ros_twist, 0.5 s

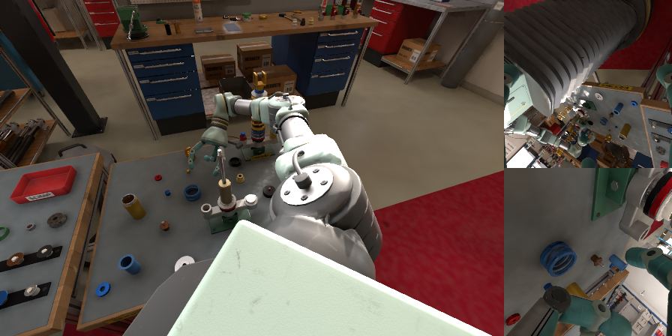R 429 -441 836, -10 76 -65, -9 64 76, 71, tips 0 29 102, 44 25 147, -44 25 147. L 335 378 1105, -37 -56 -74, 40 62 -68, 142, tips 0 82 147, 71 -41 147, -71 -41 147. Base. Head -63 47. Camera 62 -71 1372, 31 -61 -73, -89 -46 0

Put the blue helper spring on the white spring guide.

right_twist: {linear: {x: 0.033, y: -0.001, z: -0.042}, angular: {x: -0.02, y: 0.02, z: -0.26}}
right_gripper: {position: 0.071}
right_thumb: {thumb_x: 0.000, thumb_y: 0.000, thumb_z: 0.000}
right_index: {index_x: 0.000, index_y: 0.000, index_z: 0.000}
right_middle: {middle_x: 0.000, middle_y: 0.000, middle_z: 0.000}
left_twist: {linear: {x: 0.000, y: 0.000, z: 0.000}, angular: {x: 0.00, y: 0.00, z: 0.00}}
left_gripper: {position: 0.142}
left_thumb: {thumb_x: 0.000, thumb_y: 0.000, thumb_z: 0.000}
left_index: {index_x: 0.000, index_y: 0.000, index_z: 0.000}
left_middle: {middle_x: 0.000, middle_y: 0.000, middle_z: 0.000}
cmd_vel: {linear: {x: 0.000, y: 0.000}, angular: {z: 0.000}}
head: {pan: 0.00, tilt: 0.00}
